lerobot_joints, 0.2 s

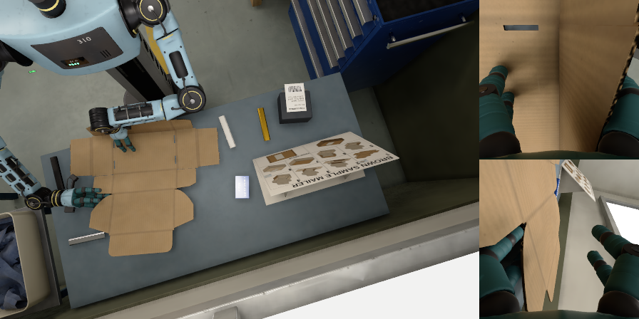R joints 36 51 -63 70 -14 59 50, 515 -173 76, 27 96 -9, -18 14 97, 79, tips 18 -49 131, 19 46 131, -19 46 131, -19 -47 131. L joints 52 11 -88 108 54 -96 82, 281 -42 15, -2 0 -100, -98 21 2, 112, tips 19 66 131, 19 -68 130, -19 -68 130, -19 67 131. Torso joints 704. Base. Camera 644 326 1110, -12 4 -99, 28 96 0
{"right_j1.pos": 35.7, "right_j2.pos": 51.1, "right_j3.pos": -62.5, "right_j4.pos": 69.6, "right_j5.pos": -14.4, "right_j6.pos": 59.1, "right_j7.pos": 49.6, "right_grip.pos": 71, "right_thumb_x.pos": 18.3, "right_thumb_y.pos": -49.4, "right_thumb_z.pos": 130.7, "right_index_x.pos": 18.6, "right_index_y.pos": 46.0, "right_index_z.pos": 131.2, "right_middle_x.pos": -18.6, "right_middle_y.pos": 45.6, "right_middle_z.pos": 131.4, "right_ring_x.pos": -18.6, "right_ring_y.pos": -47.4, "right_ring_z.pos": 131.5, "left_j1.pos": 51.7, "left_j2.pos": 11.5, "left_j3.pos": -88.1, "left_j4.pos": 108.4, "left_j5.pos": 53.7, "left_j6.pos": -95.8, "left_j7.pos": 82.5, "left_grip.pos": 100, "left_thumb_x.pos": 18.5, "left_thumb_y.pos": 65.7, "left_thumb_z.pos": 131.1, "left_index_x.pos": 18.6, "left_index_y.pos": -67.9, "left_index_z.pos": 130.3, "left_middle_x.pos": -18.6, "left_middle_y.pos": -68.1, "left_middle_z.pos": 130.3, "left_ring_x.pos": -18.6, "left_ring_y.pos": 66.5, "left_ring_z.pos": 131.2, "t1.pos": 703.9, "forward.pos": 0.0, "left.pos": 0.0, "turn_left.pos": 0.0}

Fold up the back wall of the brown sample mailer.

{"right_j1.pos": 35.9, "right_j2.pos": 51.0, "right_j3.pos": -62.5, "right_j4.pos": 69.4, "right_j5.pos": -14.4, "right_j6.pos": 59.2, "right_j7.pos": 49.7, "right_grip.pos": 58, "right_thumb_x.pos": 18.3, "right_thumb_y.pos": -39.9, "right_thumb_z.pos": 131.7, "right_index_x.pos": 18.6, "right_index_y.pos": 35.5, "right_index_z.pos": 131.2, "right_middle_x.pos": -18.6, "right_middle_y.pos": 35.5, "right_middle_z.pos": 131.4, "right_ring_x.pos": -18.6, "right_ring_y.pos": -38.4, "right_ring_z.pos": 131.5, "left_j1.pos": 51.3, "left_j2.pos": 11.3, "left_j3.pos": -88.3, "left_j4.pos": 106.7, "left_j5.pos": 54.2, "left_j6.pos": -95.0, "left_j7.pos": 81.2, "left_grip.pos": 100, "left_thumb_x.pos": 18.5, "left_thumb_y.pos": 66.1, "left_thumb_z.pos": 131.3, "left_index_x.pos": 18.6, "left_index_y.pos": -66.1, "left_index_z.pos": 131.1, "left_middle_x.pos": -18.6, "left_middle_y.pos": -65.3, "left_middle_z.pos": 131.4, "left_ring_x.pos": -18.6, "left_ring_y.pos": 66.4, "left_ring_z.pos": 130.9, "t1.pos": 703.5, "forward.pos": 0.0, "left.pos": 0.0, "turn_left.pos": 0.0}
